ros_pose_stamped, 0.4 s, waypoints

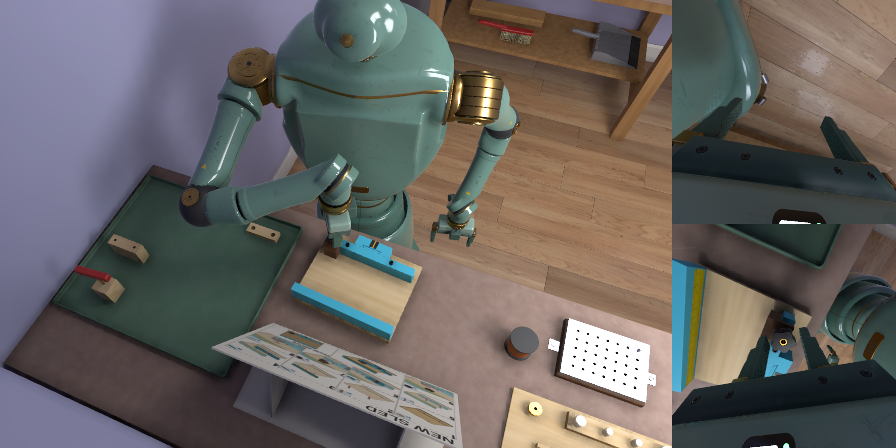R 338 -26 903, 1 -3 -100, -94 -35 0, 43. L 21 302 416, 0 0 -100, 0 100 0, 110. Base. Camera 906 105 1871, -52 -12 -85, -17 99 -3
right_pose: {position: {x: 0.3381, y: -0.0257, z: 0.9026}, orientation: {x: 0.821, y: -0.571, z: 0.014, w: 0.010}}
right_gripper: {position: 0.0429}
left_pose: {position: {x: 0.0214, y: 0.3020, z: 0.4160}, orientation: {x: 0.000, y: -1.000, z: 0.000, w: 0.001}}
left_gripper: {position: 0.1100}
base: {forward: 0.0000, left: 0.0000, turn_left: 0.000}

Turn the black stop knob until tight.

right_pose: {position: {x: 0.3384, y: -0.0260, z: 0.9026}, orientation: {x: 0.824, y: -0.567, z: 0.014, w: 0.010}}
right_gripper: {position: 0.0000}
left_pose: {position: {x: 0.0213, y: 0.3020, z: 0.4160}, orientation: {x: 0.000, y: -1.000, z: 0.000, w: 0.001}}
base: {forward: 0.0000, left: -0.0001, turn_left: 0.000}
